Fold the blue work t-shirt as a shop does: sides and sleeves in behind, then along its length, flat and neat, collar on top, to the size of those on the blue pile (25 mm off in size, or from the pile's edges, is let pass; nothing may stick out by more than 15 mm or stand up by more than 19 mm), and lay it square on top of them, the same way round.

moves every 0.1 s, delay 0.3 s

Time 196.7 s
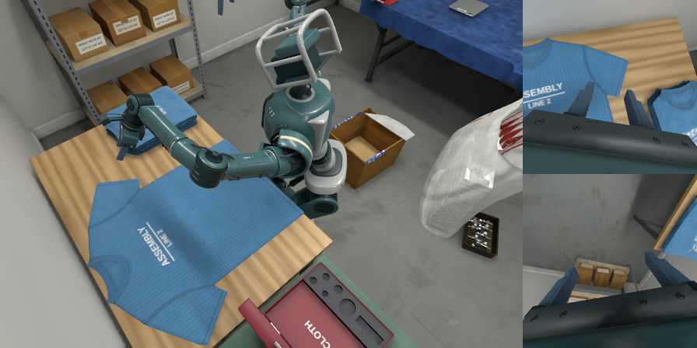C552 R463676621484598507463500407110e538653596 L382706431447584487476500597050e465669388

L484528462500493500500
L484528462500493501500
L484529462500493501500
L484529461499493500500
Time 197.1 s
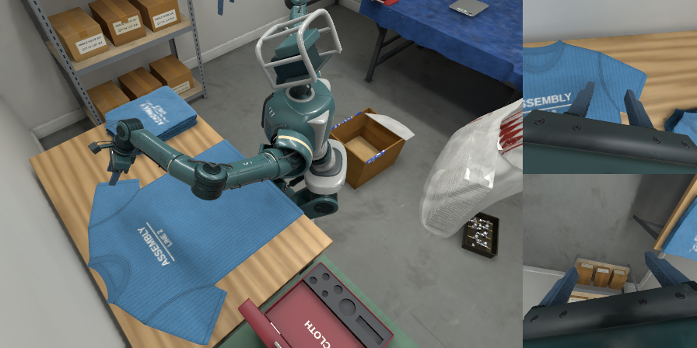C552 R463676621484598507463500407110e538653596 L375718414449584482466500594050e465675383

L485528462499493500500
L485528462500493500500e494512501
L485528462500493500500e492512504
L485527465500494500500
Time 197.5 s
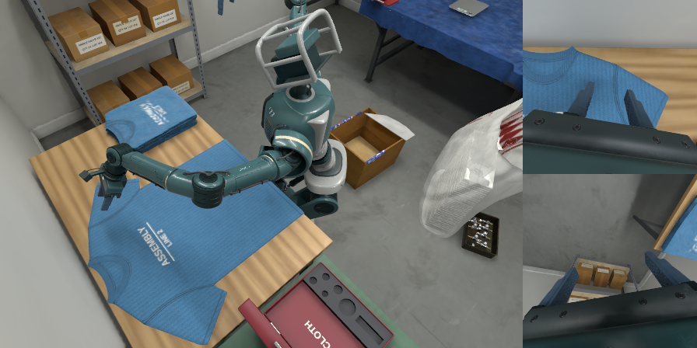C552 R463676621484598507463500407110e538653596 L368731398451584476456500590050e463682381

L491517479500496501500
L497505493
hold
hold
